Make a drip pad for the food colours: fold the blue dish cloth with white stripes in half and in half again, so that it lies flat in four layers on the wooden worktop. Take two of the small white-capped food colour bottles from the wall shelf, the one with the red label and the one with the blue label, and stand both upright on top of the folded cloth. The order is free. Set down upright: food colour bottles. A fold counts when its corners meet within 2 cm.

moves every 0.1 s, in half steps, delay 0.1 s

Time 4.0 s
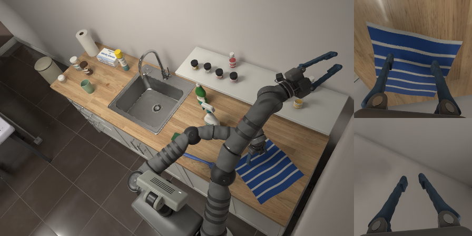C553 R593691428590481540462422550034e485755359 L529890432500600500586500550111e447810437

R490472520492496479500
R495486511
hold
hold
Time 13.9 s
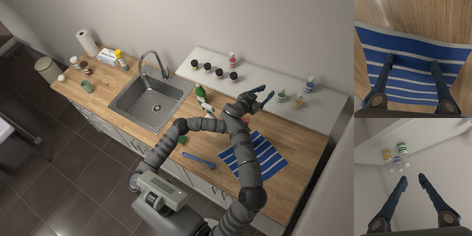C553 R544768455568542561439486578034e509751333 L510901454500600500586500551119e430812456

R458620439486522532500e494490485 L476452525
R458618439487522534500e511504492 L478430511500506500475
R458618439489522533500e515508494 L460440499500518500500
R460618440489522533500e511506495 L439466494500532500464
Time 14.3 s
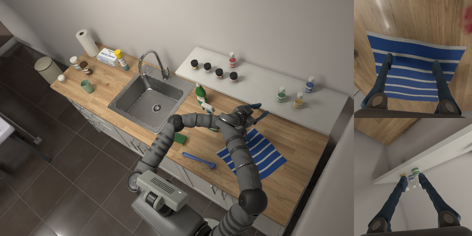C553 R536792442564560548454480587034e510751329 L504891457500600500590500544086e424805459

R458618442488520531500e502500496 L421486493500540500500
R457618440486520532500 L417494494500544500486
R458618439487520534500 L417498494498544501500
R457618440489522533500 L417498494500544503487
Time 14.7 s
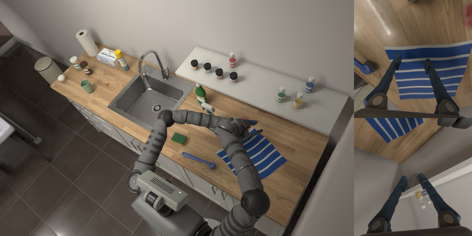C553 R529811433558573537468479592034e512751328 L491889456501600500598499522067e411800466

R457616440489522533500 L414498493500542503500
R457616440489522533500 L415498492500544503486
R458616439489520533500 L415498492498542501500
R457616440488520531500 L419500494498542501492
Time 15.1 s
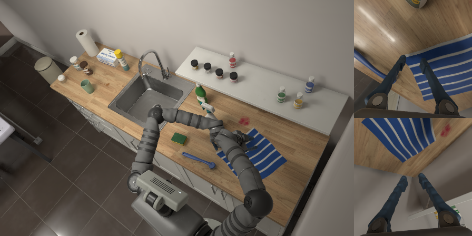C553 R521835420545586524486480597034e515753328 L473889455501600500600499491037e397798470

R457616440488520531500 L428498495498536501500
R457616440488520531500 L442500495500530503500
R458616442491520531500 L466498497
R457614440491520531500 L486500498500508500500
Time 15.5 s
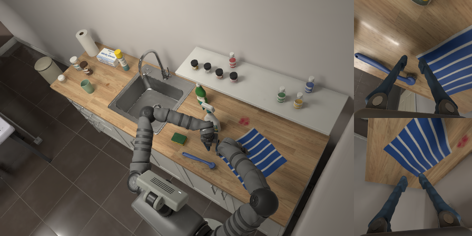C553 R514853411532594515500485599034e521759330 L464889454500600500597500475034e387796472

R455614441491520531500e550554508 L496500501500502500500
R457614440489520533500e562568507
R457614440489520533500e561572506
R458610442489520530500e555572505
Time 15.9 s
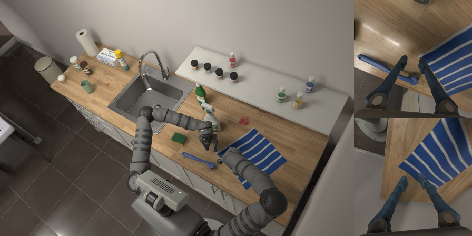C553 R506874400514599505515492599034e530769331 L464889454500600500597500474034e387796472

R461596449492518526500e556578499
R468578459494514522500e551576495
R482546476e533552494
R492520489497504507500
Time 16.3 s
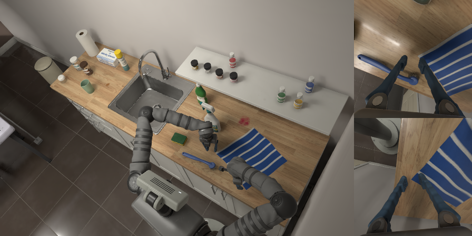C553 R500889392501600500525500597034e539782331 L464889454500600500597500475034e387796472

hold
hold
R500500500
R503502500 L502502499
R513508498500500493500 L509508499
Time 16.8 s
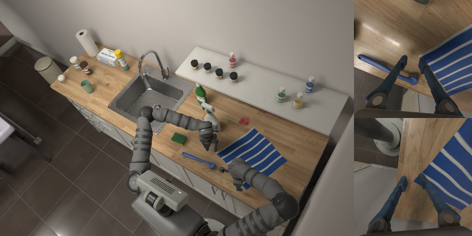C553 R500889392500600500526500597034e539783331 L464889454500600500597500475034e387796472

R528514497497500485500 L518516497
R541522495494500475500e486498532 L526526496
R549526497492500471500e491510539 L530534493
R547532493492502471500e499526536 L530538493500498500500
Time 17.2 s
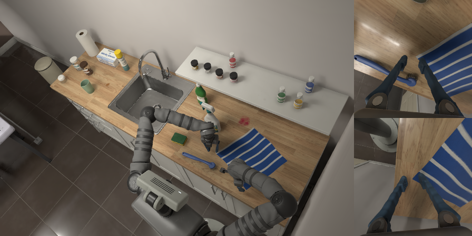C553 R505892391510599497526500597034e538783336 L467892453500600500597500475034e392799472

R538534495494502477500e505536531 L524540495
R523538498497500485500e506536525 L515538497
R512536499e505530521 L507536500
R504526499e502518513 L502526499
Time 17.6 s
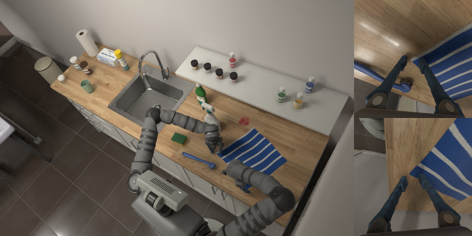C553 R511899391523597494526500597034e539789340 L471900452500600500597500475034e396803472

R502512499500500497495e502508506 L500514500500500500494
R501510502 L500512500
R501510502498500501490 L502512499498500501489
R501510502
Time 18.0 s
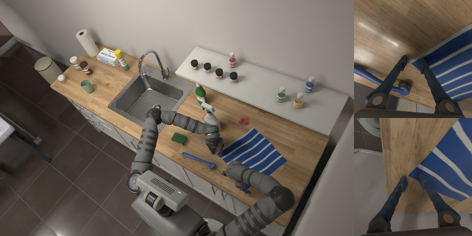C553 R511900391524597495526499597024e539789341 L472900452501600500597499476033e396803472

R502510499498500501490 L502512499501500502484
R501510502497500500490 L500512500
R501508502497500500497 L501510502502500503492
R502510503 L503512500500500503500
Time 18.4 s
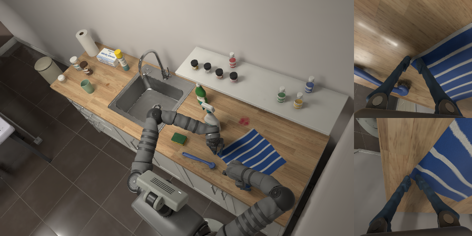C553 R512900392524597495526499597011e539790341 L473901452501600500597499475010e397804472

R502510503498502501494 L503510500500500503495
R502510503498502501495 L506510501500500503495
R502508503 L506510501
R505508506497500500495 L507510500
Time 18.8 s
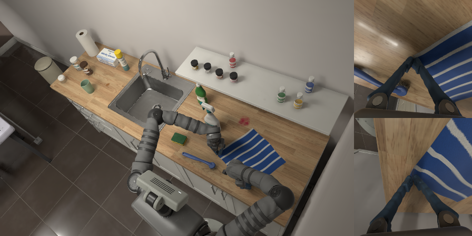C553 R512900393523597495526499596002e539790342 L474901452500600500597500475001e399804471

R505508511 L512510499
R504510509
hold
L500510500500500500500
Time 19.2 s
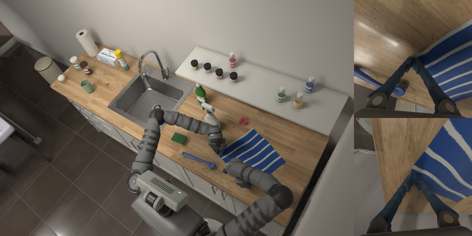C553 R512900395524597494526500596002e538791343 L475901451500600500597500475001e401804471

hold
L500510500
hold
hold
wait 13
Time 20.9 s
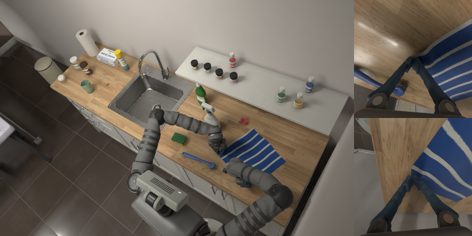C553 R512900395524597494526499596001e538791343 L475901451500600500597500475001e400804471

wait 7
R498486497500508500500 L497488500500490500500
R494462495503516500500 L493462497500482500500e489472495
R489436495504524499500 L490436497500474500500
R486422495504526499500 L489420495500470500500
R486418495504528499500 L488418497498470501500
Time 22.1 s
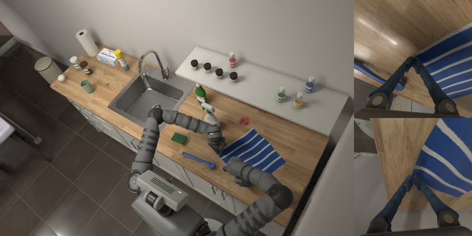C553 R511891394523597494538497592001e536783340 L474892451501600500599499489001e397798470

R484416494504528499500 L486416495500468503500
R481416491504528499500 L484416494500470503500
R480418492503528500500 L484418494500470500500
R480420492503528500500 L484420494500470500500
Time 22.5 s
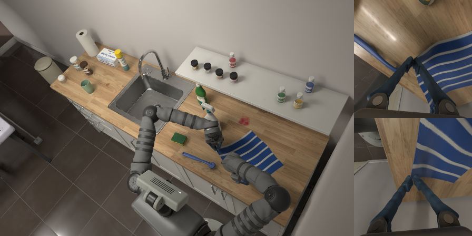C553 R508878393523597493552494585001e531772335 L472878450500600500600500506001e392791469

R481420494502528499500 L484420494500470500500
R489430498504530499500 L492430499498468501500
R500446503504532499500 L502446506498466501500
R519476513507532500500e496492491 L523476515500466503500
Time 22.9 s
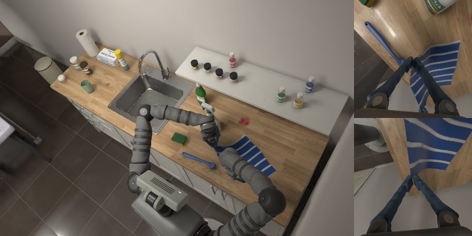C553 R505864392522597492566491574001e525763331 L469865450501600500597499526001e389785467

R536502523507532500500e518520502 L539500524501468502500
R543516526506528501500e526532506 L544516527501470502500
R539516524506524501500e528532505 L540518525500474500500
R525512514504516499500e518522502 L525512514
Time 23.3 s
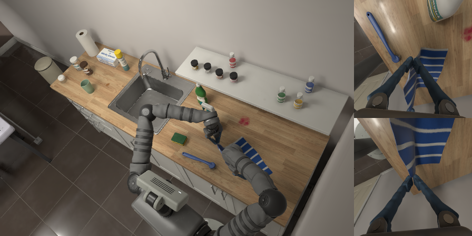C553 R511864396520598491579489560002e528767331 L476864454499600500590500544001e395786466

L512504506502492499500
hold
hold
hold
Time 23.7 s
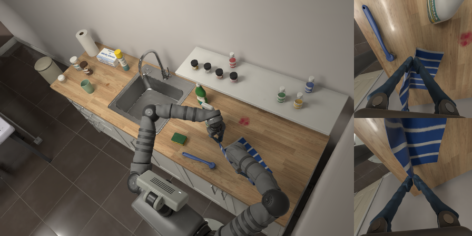C553 R514865397520598492582488555002e529768331 L478865455500600500587500549001e397786465

hold
hold
hold
hold
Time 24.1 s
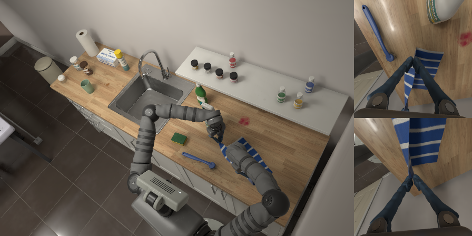C553 R514865397520598492582487556002e529768331 L478865455500600501587500549001e396786465

hold
hold
hold
hold
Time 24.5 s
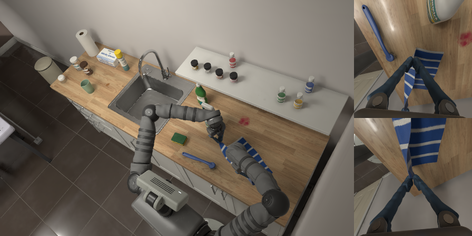C553 R513865397520598492582488556002e530768331 L478865455500600501587500549001e396786465

hold
hold
hold
hold
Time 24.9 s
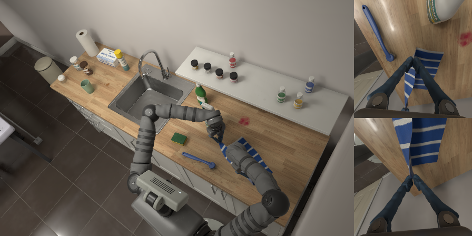C553 R514865397520598492582488556002e529768331 L478865455500600501587500549001e396786465

hold
hold
hold
hold
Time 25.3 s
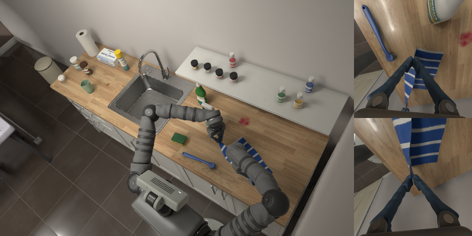C553 R513865397520598492582488556002e530768331 L478865455500600501587500549001e396786465

hold
hold
hold
hold
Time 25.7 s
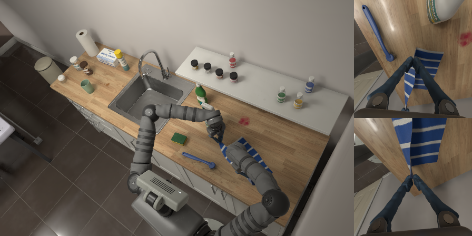C553 R514865397520598492582488555002e529768331 L478865455500600501587500549001e396786465

hold
hold
hold
hold
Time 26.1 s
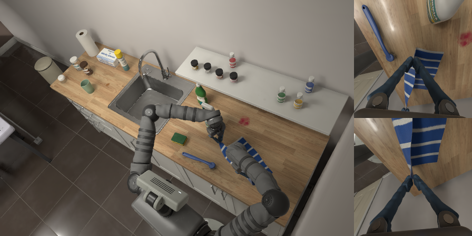C553 R514865397520598492582488556002e529768331 L478865455500600501587500549001e396786465

hold
hold
hold
hold
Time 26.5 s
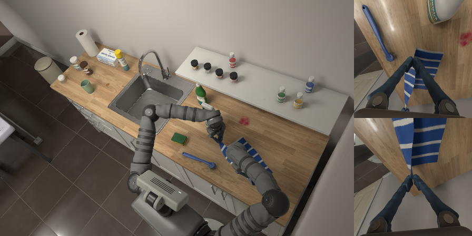C553 R514865397520598492582488556002e529768331 L478865455500600501587500549001e396786465

hold
hold
hold
hold
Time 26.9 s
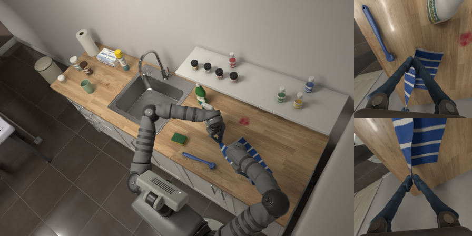C553 R514865397520598492582488556002e529768331 L478865455500600501587500549001e396786465

hold
hold
hold
hold
